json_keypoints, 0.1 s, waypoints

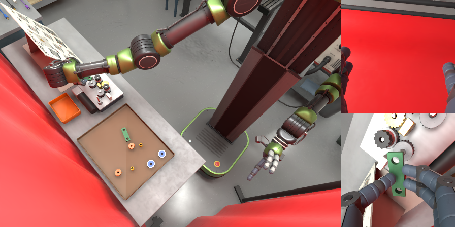R 513 -653 975, -25 -15 -96, 77 57 -29, 9, tips 0 -12 143, 12 14 146, -12 14 146. L 360 214 1069, 100 0 7, 7 0 -100, 126, tips 0 75 145, 12 -74 147, -12 -74 147. Base. Camera 721 22 1857, -36 -24 -90, -67 74 7
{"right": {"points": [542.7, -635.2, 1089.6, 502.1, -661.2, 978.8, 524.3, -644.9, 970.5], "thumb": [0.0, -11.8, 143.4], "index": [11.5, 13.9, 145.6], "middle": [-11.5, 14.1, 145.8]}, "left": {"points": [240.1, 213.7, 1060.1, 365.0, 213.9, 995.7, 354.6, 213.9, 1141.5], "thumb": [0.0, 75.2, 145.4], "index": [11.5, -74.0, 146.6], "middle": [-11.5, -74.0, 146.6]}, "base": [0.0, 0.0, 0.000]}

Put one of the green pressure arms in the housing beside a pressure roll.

{"right": {"points": [541.8, -635.1, 1069.3, 504.8, -658.8, 957.2, 520.3, -647.5, 951.4], "thumb": [0.0, 7.8, 132.7], "index": [11.5, 3.0, 141.3], "middle": [-11.5, 3.4, 142.2]}, "left": {"points": [240.2, 214.9, 1061.0, 364.6, 214.9, 995.7, 355.3, 214.9, 1141.5], "index": [11.5, -74.1, 146.5], "middle": [-11.5, -74.1, 146.5]}}
